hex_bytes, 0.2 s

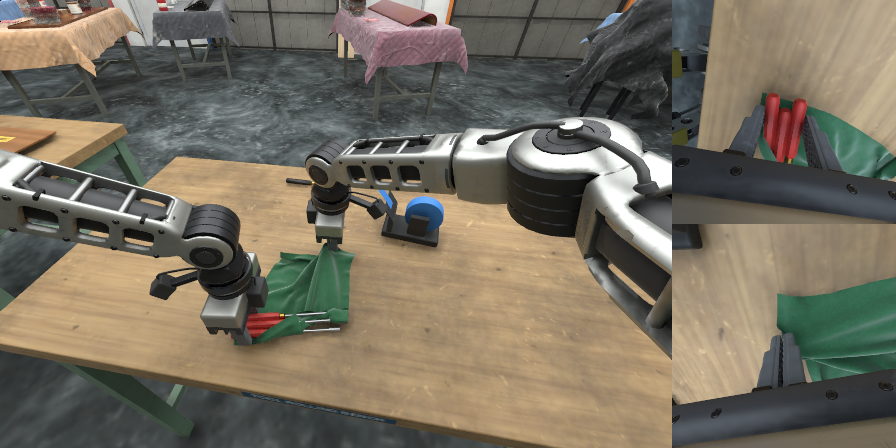R -6 438 414, 1 99 12, -9 12 -99, 2. L -148 448 237, 0 100 0, 3 0 100, 43. Base. Camera 1318, 0 68 73, 100 0 0

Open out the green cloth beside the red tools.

83681E8017E57FF7FFFFF7FF820802800800800AFD800800800
